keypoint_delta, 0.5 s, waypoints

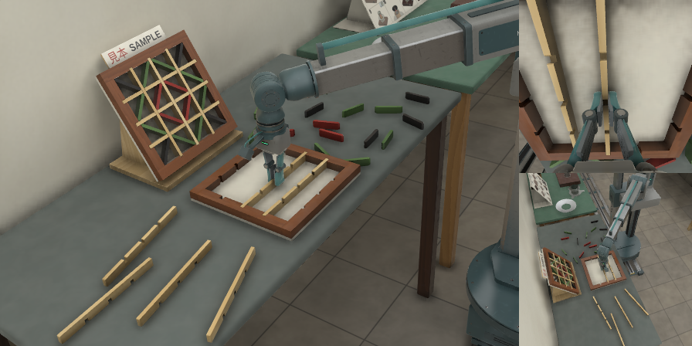R -41 880 1287, 0 100 0, -80 0 61, 7. Camera 910, -5 56 83, 100 9 0

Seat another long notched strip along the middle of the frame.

R500501500512501491488501509
